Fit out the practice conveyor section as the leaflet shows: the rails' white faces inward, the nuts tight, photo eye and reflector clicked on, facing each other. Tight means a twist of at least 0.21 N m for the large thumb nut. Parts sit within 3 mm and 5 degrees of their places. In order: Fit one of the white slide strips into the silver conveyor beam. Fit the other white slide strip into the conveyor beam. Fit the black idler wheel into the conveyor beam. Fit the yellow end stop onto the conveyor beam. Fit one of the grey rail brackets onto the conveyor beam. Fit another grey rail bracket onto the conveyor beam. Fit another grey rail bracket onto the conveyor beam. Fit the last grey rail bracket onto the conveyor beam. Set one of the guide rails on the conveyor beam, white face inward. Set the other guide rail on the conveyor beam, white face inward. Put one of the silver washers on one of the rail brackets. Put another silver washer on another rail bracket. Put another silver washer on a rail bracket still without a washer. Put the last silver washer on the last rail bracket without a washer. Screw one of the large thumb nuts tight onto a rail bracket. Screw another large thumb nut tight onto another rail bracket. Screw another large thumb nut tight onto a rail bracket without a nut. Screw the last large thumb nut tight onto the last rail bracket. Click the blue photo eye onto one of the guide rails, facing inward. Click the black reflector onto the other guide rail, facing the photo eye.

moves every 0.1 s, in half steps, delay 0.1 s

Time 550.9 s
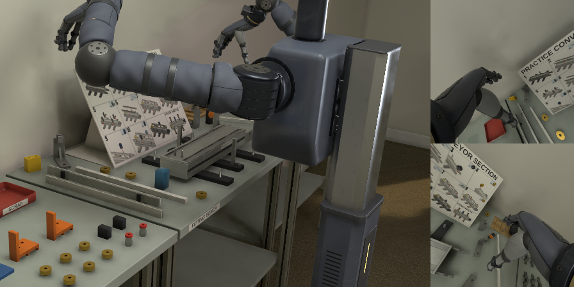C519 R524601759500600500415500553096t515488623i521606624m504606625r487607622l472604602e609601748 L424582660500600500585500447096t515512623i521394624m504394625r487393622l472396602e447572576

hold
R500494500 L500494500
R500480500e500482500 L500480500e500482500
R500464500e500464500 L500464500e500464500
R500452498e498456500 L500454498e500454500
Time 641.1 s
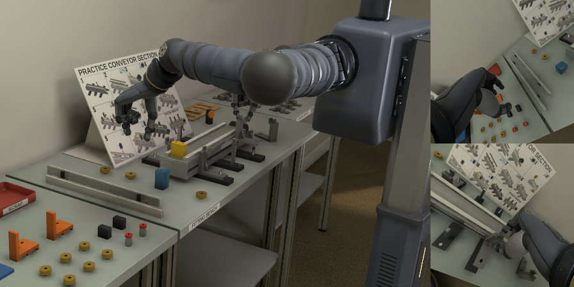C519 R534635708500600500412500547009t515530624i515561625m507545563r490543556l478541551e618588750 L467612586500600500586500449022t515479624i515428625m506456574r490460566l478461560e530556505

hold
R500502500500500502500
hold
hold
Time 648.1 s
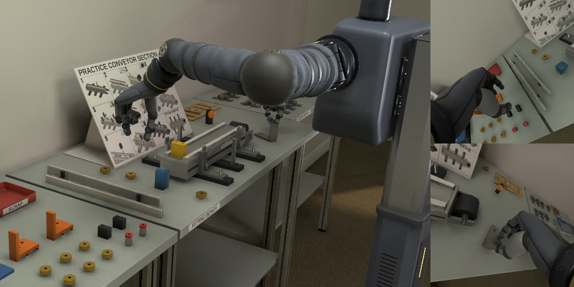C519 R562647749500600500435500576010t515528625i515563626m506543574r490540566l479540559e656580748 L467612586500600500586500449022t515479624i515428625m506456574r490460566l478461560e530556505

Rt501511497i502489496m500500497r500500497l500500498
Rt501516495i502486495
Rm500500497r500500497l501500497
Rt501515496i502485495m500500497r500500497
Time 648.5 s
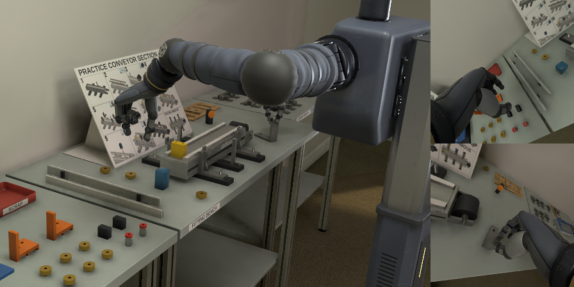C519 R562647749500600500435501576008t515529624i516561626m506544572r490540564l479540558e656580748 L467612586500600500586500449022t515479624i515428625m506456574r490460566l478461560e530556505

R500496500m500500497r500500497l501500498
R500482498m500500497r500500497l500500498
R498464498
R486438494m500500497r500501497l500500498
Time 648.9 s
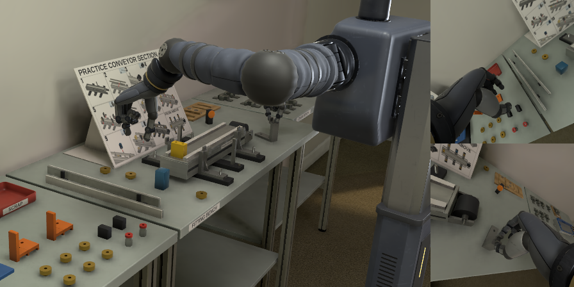C519 R562646749500600499435501576008t515529624i515560626m506544569r490540560l479540555e656580748 L467612587500600500586500449022t515479624i515428625m506456574r490460566l478461560e530556505

R470418487500496500500
R441418473500490500500t502515496m500500497l500501498e444492517
R417430462500486500500m500500497r499501498e415494522
R399448456502480500500
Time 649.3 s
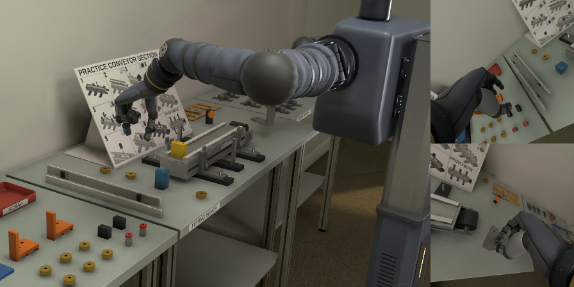C519 R556631746500600500433500574008t515529624i515560626m507544566r491541558l479540553e650578750 L468612586500600500586500449022t515479624i515428625m506456574r490460566l478461560e530556505

R393464452502476500500
R391476450500476500500m500501499r500502499l500501499
R391486450500476500500
R389496450500476500500
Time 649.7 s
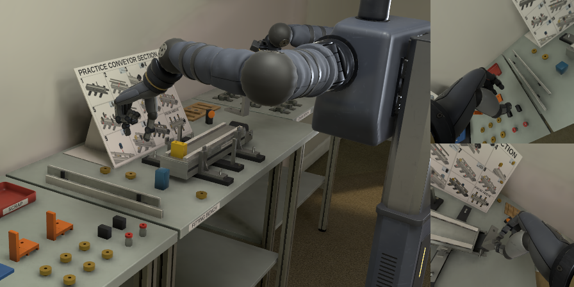C519 R533622736500600500422500562008t515529624i515561626m507544563r490542556l478541552e627579752 L467612587500600500586500449022t515479624i515428625m506456574r490460566l478461560e530556505

R393508452500478502500e398506480
R411530460500484502500
R435546471502490502500
R464552483
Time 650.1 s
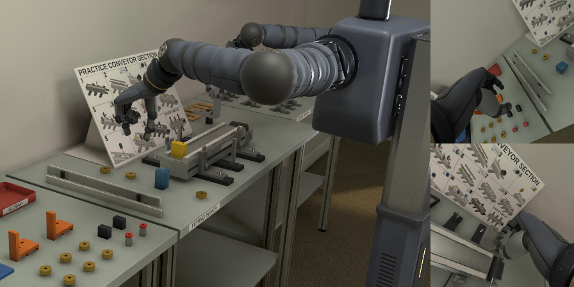C519 R510624725501600500413501549009t515529624i515561626m507545563r490543556l478542551e605581748 L467612586500600500586500449022t515479624i515428625m506456574r490460566l478461560e530556505

R488544496500498502500
R502526502
R504508502
hold
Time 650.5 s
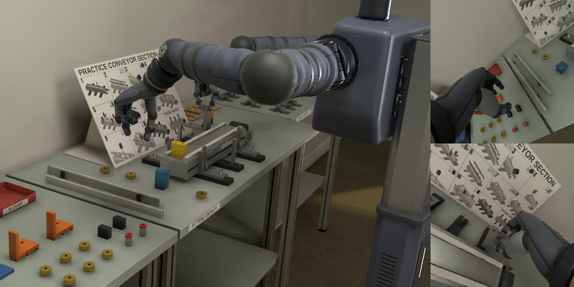C519 R505633723500600500412500547009t515529624i515561626m507545563r490543556l478542551e601586746 L467612587500600500586500449022t515479624i515428625m506456574r490460566l478461560e530556505

hold
R504508498
R508516496498502500500
R508516496
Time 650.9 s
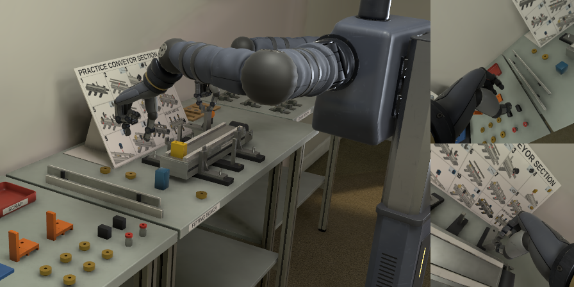C519 R506634723500600500412500547009t515529624i515561626m507545563r490543556l478542551e601586746 L467612586500600500586500449022t515479624i515428625m506456574r490460566l478461560e530556505

R506510498498500500500
hold
hold
hold
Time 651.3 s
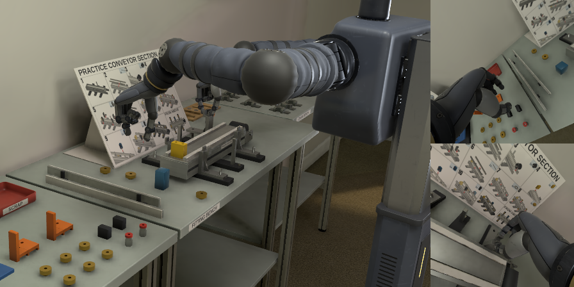C519 R507637723500600499412501547009t515529624i515561626m507545563r490543556l478542551e603588746 L467612586500600500586500449022t515479624i515428625m506456574r490460566l478461560e530556505

R502500500
hold
R502504500
R502508500
R502510500
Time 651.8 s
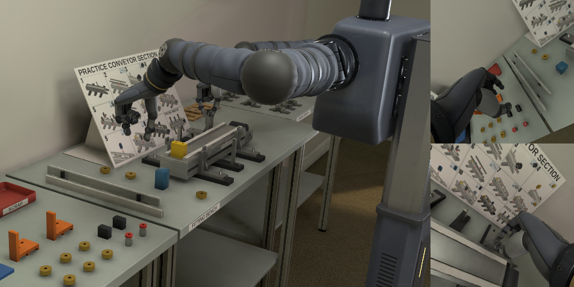C519 R507637723500600499412501547009t515529624i515561626m507545563r490543556l478542551e603588746 L467612586500600500586500449022t515479624i515428625m506456574r490460566l478461560e530556505

R500510500
R500510500
R500512500
R500510500
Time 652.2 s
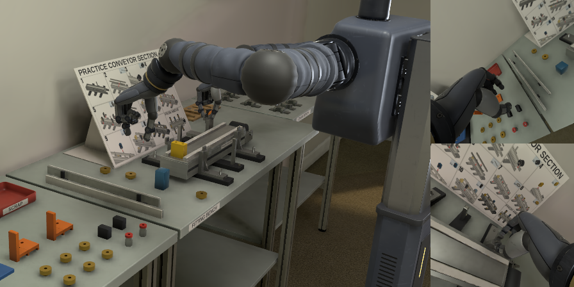C519 R507640723500600499412501547009t515529624i515561626m507545563r490543556l478542551e603589746 L467612586500600500586500449022t515479624i515428625m506456574r490460566l478461560e530556505

R500510500
R500510500
R500510498
R500510498e502498502
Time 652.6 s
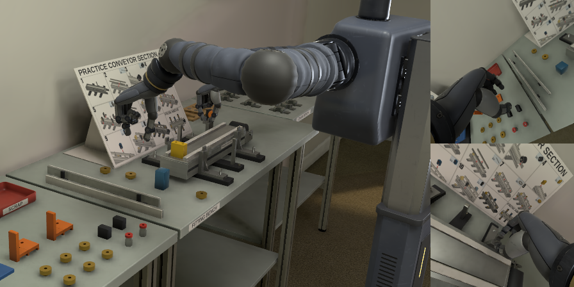C519 R507642723500600499412501547009t515529624i515561626m507545563r490543556l478542551e603590745 L467612586500600500586500449022t515479624i515428625m506456574r490460566l478461560e530556505

R502508500
hold
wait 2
Lt500501500i500498500m500500501
Lt499508501i501490502m499499510
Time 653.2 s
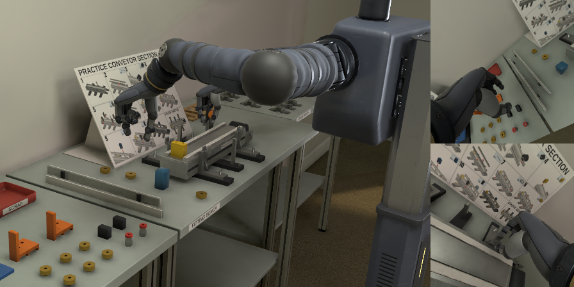C519 R507644723500600499412501547009t515529624i515561626m507545563r490543556l478542551e603590745 L467612586500600500586500449022t515479624i515428625m506456574r490460566l478461560e530556505

Lt499519501i501479501m498486535
Lt500528499i504476500m498464547
Lt500525497i506481498m499443538
Li507487497m502456517
